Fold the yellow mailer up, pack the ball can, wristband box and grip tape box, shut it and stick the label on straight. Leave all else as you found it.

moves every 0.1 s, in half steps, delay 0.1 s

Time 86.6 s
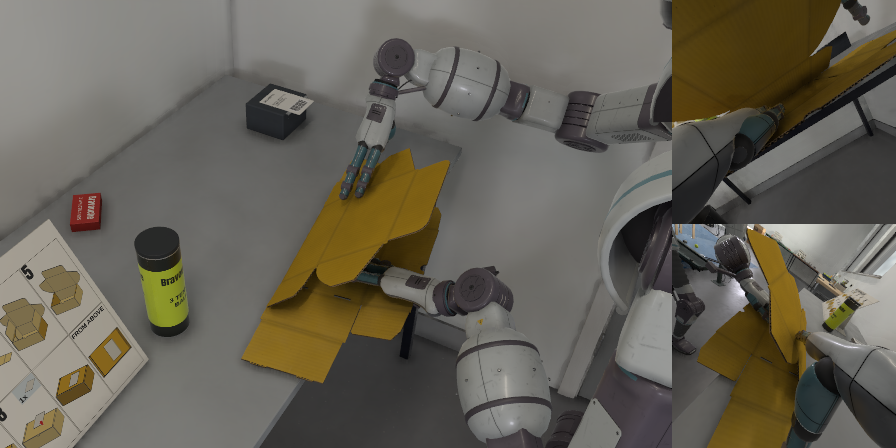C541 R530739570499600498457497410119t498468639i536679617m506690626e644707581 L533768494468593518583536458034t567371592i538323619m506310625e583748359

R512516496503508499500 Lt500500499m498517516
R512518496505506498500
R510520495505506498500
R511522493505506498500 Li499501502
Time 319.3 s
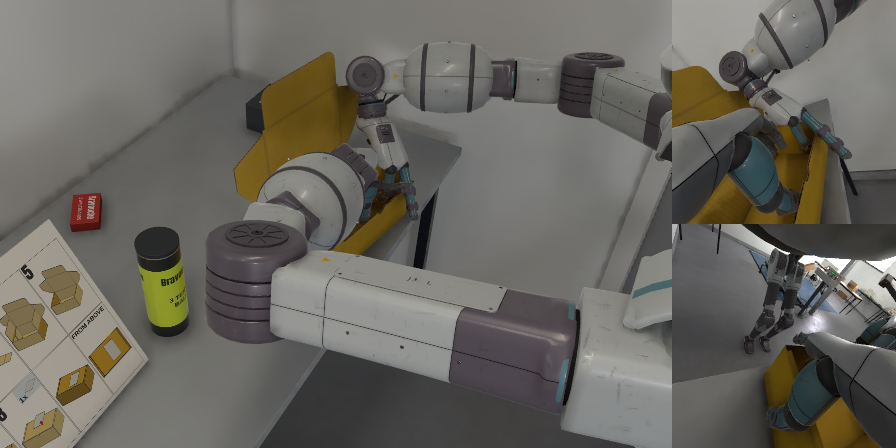C541 R536742560499600504530504405077t525520653i536673625m507562655e630671557 L523729536510596526496526404073t522489653i530395654m506395654e481647393

Rt500500497
Rt500505497m500498500
Rt501508497
hold
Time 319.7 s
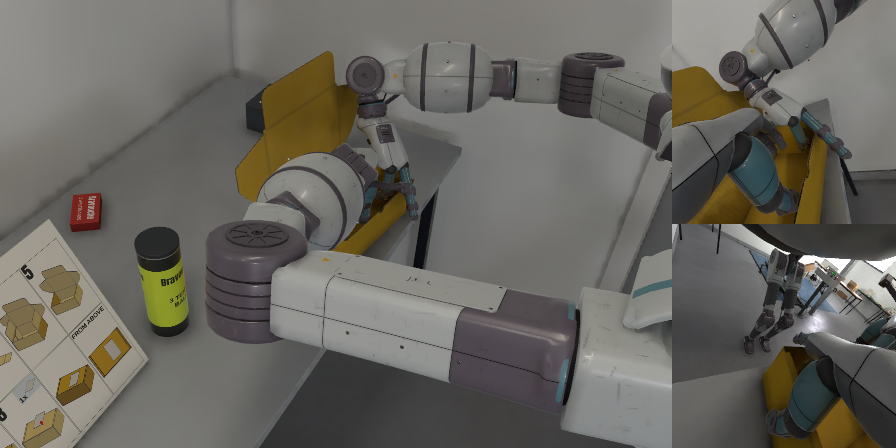C541 R537742560499600504530504405078t525517650i536673625m507558655e630671557 L523729536510596526496526404073t522489653i530395654m506395654e481647393

Rt500504499
hold
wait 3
R499500497
hold
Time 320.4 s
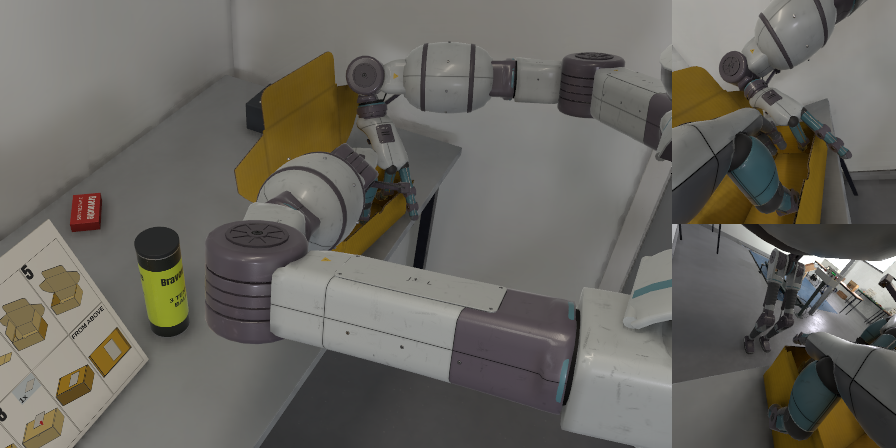C541 R537742560499600504530504405073t526522649i536673625m507559656e630671557 L523729536510596526496526404073t522489653i530395654m506395654e481647393

hold
hold
R501500503494500504500 L484496509503506499500e502466513
R503498503486500510500 L470494517505510498500
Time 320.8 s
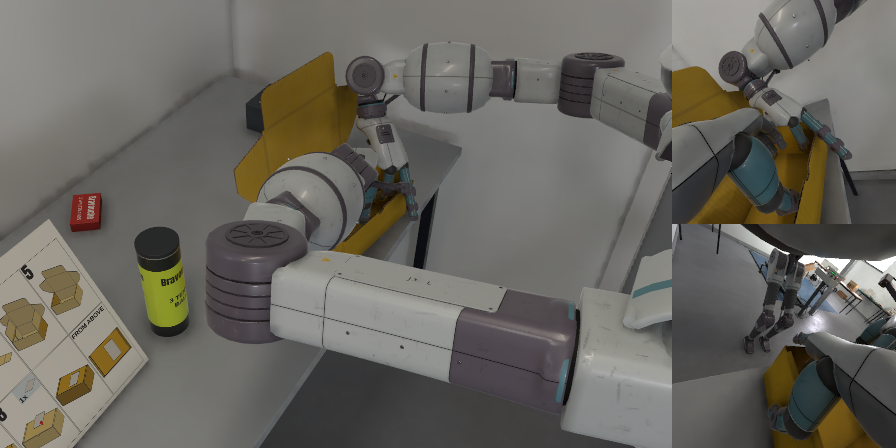C541 R536742559499600503530504405073t526523649i536673625m507559656e630672557 L523729536511596526496526404073t522489653i530395654m506395654e481647393

R503500503486500510500 L469490521505508498500
R503500503488500509500t499502499 L481494518503506497500e511450529
R501500503491500507500t500505498 L486494516501506496500e516450533
R501500503491500507500t500507497 L482494521503504499500
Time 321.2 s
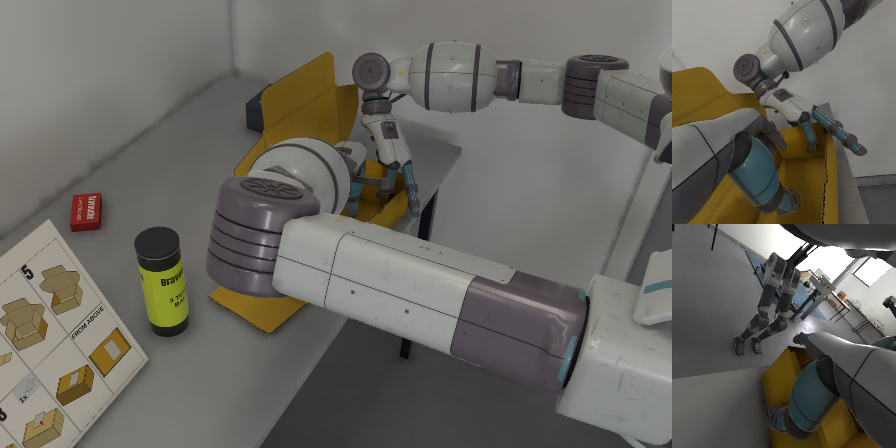C541 R537742560492600494530496405072t526524648i536673625m507559656e632673557 L517727540514595528490530405073t522489653i530395654m506395654e483635399

R501498503488500509500 L482488532505506498500
R504502501486500510500t500503498 L487498531506508496500
R499500502485500512500 L486498533506510496500
R499498504485500512500 L494490540508510496500
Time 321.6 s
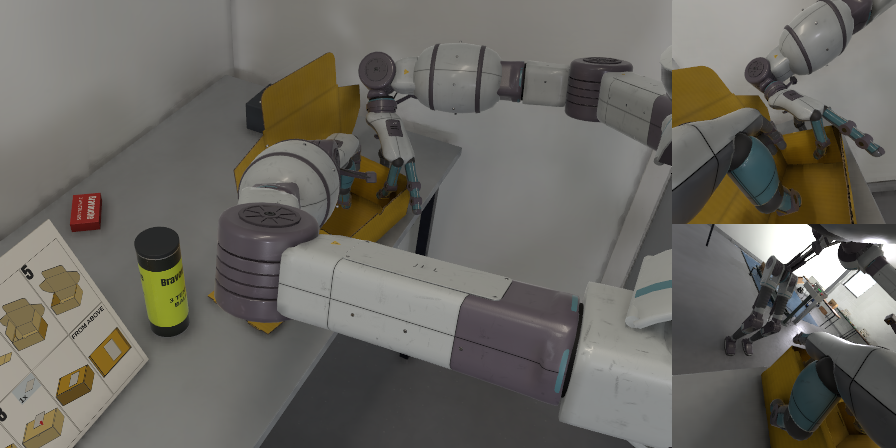C541 R537742559486598485531490405066t527529646i536673625m507559656e634674556 L514726546518594530486533407073t522489653i530395654m506395654e484645400

R503500503489500507500 L505498540506510496500
Rt500501499 L508500541508510496500
Rt500504497 L511500540508510496500
Rt500506496 L512504538508508496500
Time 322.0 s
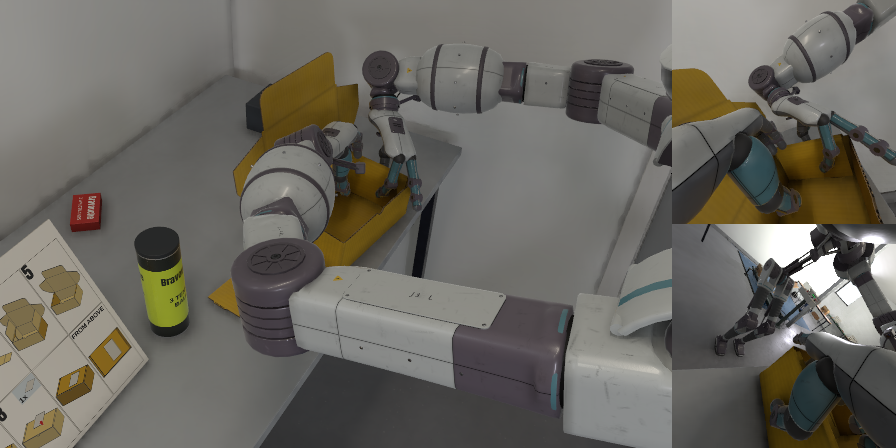C541 R537741560481596479531485406066t527529645i536673625m507559656e634675556 L515725555523592533480537409073t522489653i530395654m506395654e488663403

R500500500t500506496 L516504538508508496500
Rt500503498 L519506535506510496500
Rt499500499 L513504524
L505500510503502499500
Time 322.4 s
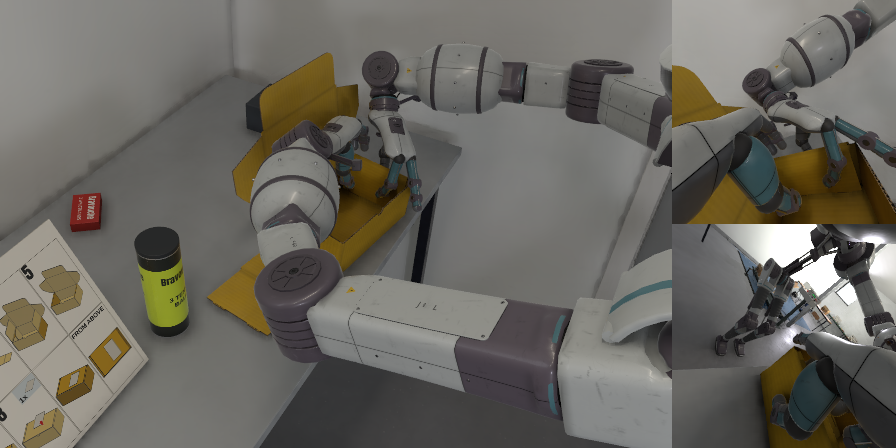C541 R537741560482596479531485406061t528534642i536673625m507559656e634675556 L519725563529589535475542413073t522489653i530395654m506395654e496674410

hold
hold
hold
hold
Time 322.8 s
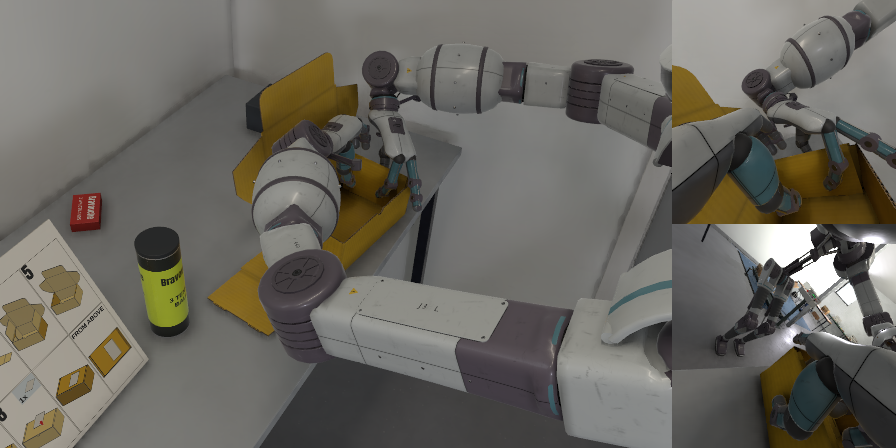C541 R537741560482596479531486406062t528533641i536673625m507559656e634675556 L519725563529589535475543413073t522489653i530395654m506395654e497675411

hold
L500498500
hold
hold
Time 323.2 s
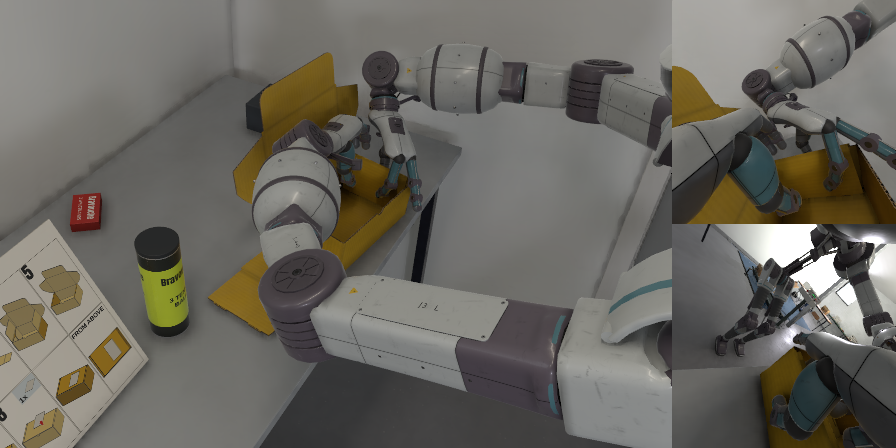C541 R537741560482596479531485406062t528533641i536673625m507559656e635675556 L519725563529589535475543413073t522489653i530395654m506395654e497675411

hold
L501504498
L500512494
L499518491
L499516496
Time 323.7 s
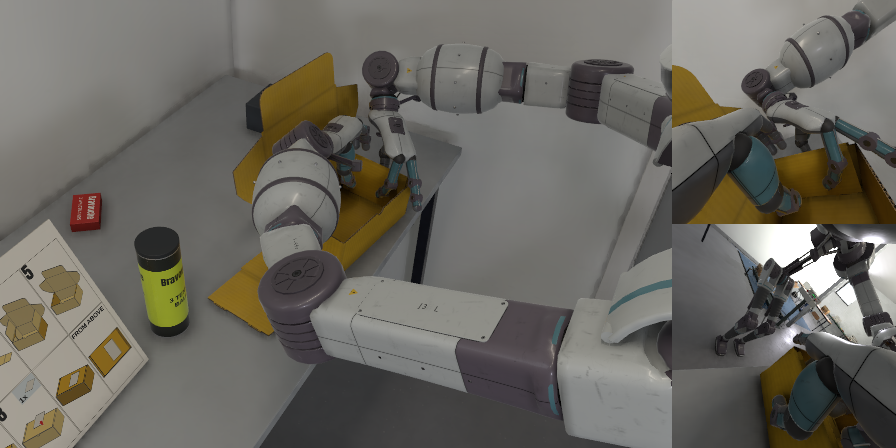C541 R537741560482596479531485406062t528533641i536673625m507559656e634675556 L519726563529589535475542413073t522489653i530395654m506395654e497676410

L500514500
L500514500
L501516498
L498514499m500503501
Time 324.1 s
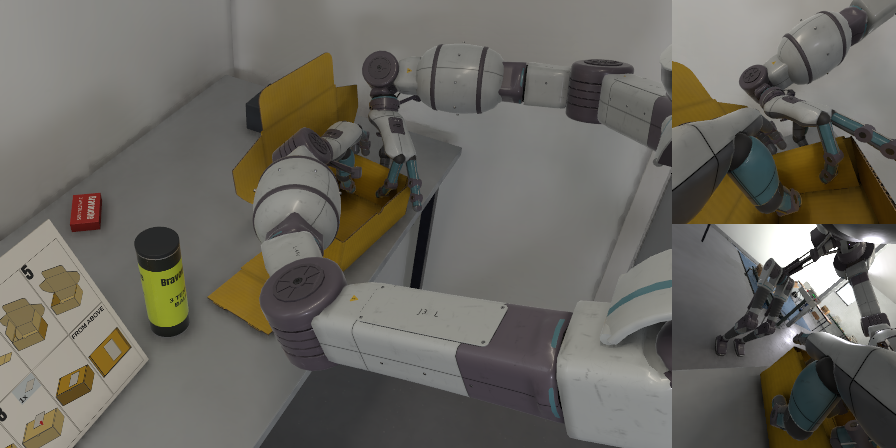C541 R537741560482596479531486406062t528533641i536673625m507559656e634675556 L519729562529589536474543413074t522489653i530395654m506393654e498678410

L498512499
L498514499
Lm499505501
L499514502
